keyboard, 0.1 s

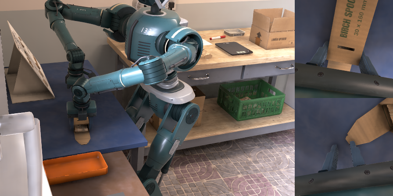R -275 863 1689, 0 100 0, -16 0 -99, 28. L -218 863 1448, -6 96 27, 97 0 24, 61. Base. Camera 888, 3 44 90, 100 -6 0

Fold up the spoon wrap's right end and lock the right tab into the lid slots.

R> d1 f2 s5 k1 q6 L> x8
